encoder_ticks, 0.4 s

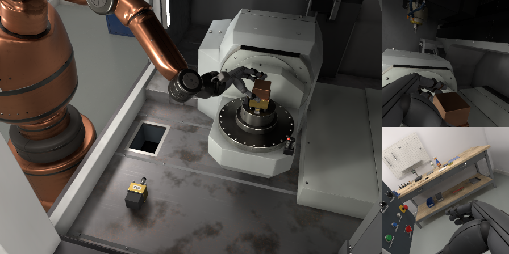R joints -12 29 -2 138 -7 -51 71, 492 -13 481, 45 85 -29, 84 -51 -18, 81, tips 13 -10 103, 18 89 104, 3 90 105, -11 90 102. L joints 77 61 14 50 65 -66 12, 109 894 351, -5 90 -43, 98 -3 -17, 73, tips 12 1 105, 18 -85 106, 3 -85 106, -11 -81 102. Torso joints 255. Camera 862 915 917, -69 -20 -70, -27 96 0
1913,2382,2021,3617,1971,1467,2852,81,13,-10,103,18,89,104,3,90,105,-11,90,102,2925,2746,2213,2617,2793,1296,2180,73,12,1,105,18,-85,106,3,-85,106,-11,-81,102,255

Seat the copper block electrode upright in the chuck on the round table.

1912,2381,2021,3617,1971,1468,2851,81,13,-10,103,18,89,104,3,90,105,-11,90,102,2925,2748,2212,2616,2794,1296,2179,76,12,5,104,18,-84,106,3,-83,105,-10,-84,102,255
